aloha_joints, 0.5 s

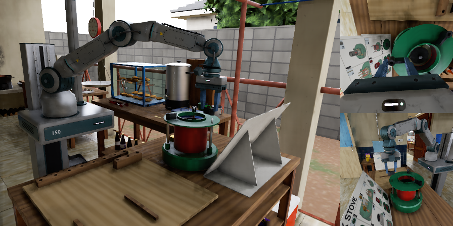R joints -29 53 6 51 -5 76 118, 640 349 1066, 0 0 -100, -100 -10 0, 46. Torso joints 591. Camera 1156 -418 1279, -67 70 -26, 72 69 2
[-0.501, 0.933, 0.098, 0.884, -0.082, 1.328, 2.054, 0.42, 0.591]

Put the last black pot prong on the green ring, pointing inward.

[-0.545, 0.934, 0.083, 0.863, -0.070, 1.348, 2.155, 0.37, 0.591]
